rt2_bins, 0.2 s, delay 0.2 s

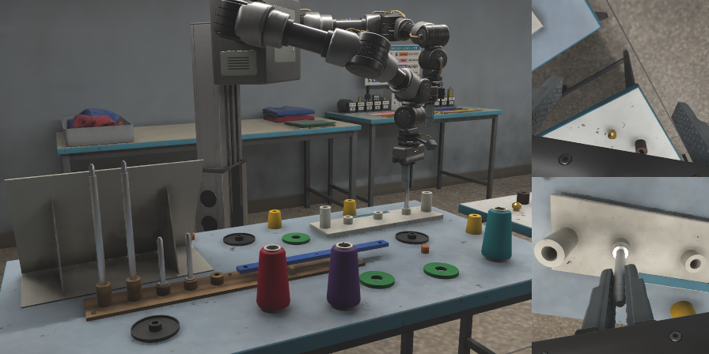R 526 -26 111, 0 0 -100, -41 -91 0, 11. L 570 263 275, 0 0 -100, 0 100 0, 110. Camera 649 -1589 485, -34 91 -22, 94 35 -2

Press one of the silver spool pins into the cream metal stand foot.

0 128 128 131 128 128 128 255 128 128 128 128 128 128 0
